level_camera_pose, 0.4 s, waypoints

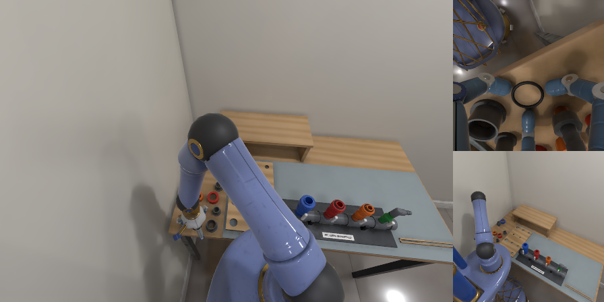R -125 842 264, -1 100 0, -46 -1 89, 46, tips 0 -31 132, 27 15 133, -27 15 132. Base. Camera 843, 0 79 62, 100 0 0
R469710316499600500454499589046t500500500i500500500m500500500 B500500500

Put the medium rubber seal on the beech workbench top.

R474696318499600500453499588046i499500500
